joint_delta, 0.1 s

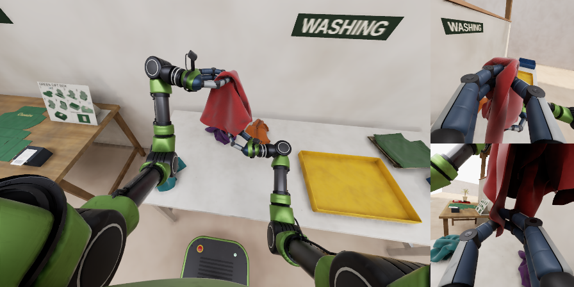R joints 1 12 96 93 -101 -1, 579 2 341, 46 86 20, 83 -50 25, 0, tips 0 -4 145, 12 3 147, -12 4 147. L joints 6 44 100 110 -109 59, 610 44 589, 33 -94 -9, -94 -33 0, 0, tips 0 6 146, 12 -6 148, -12 -6 147. Torso joints 643. Base. Head 8 52. Camera 109 11 862, 61 9 -79, 14 -99 0

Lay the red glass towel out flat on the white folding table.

R500500500500500500501t500530479i500475485m500473484 Lt500468477i500529483m500526485 B500500500
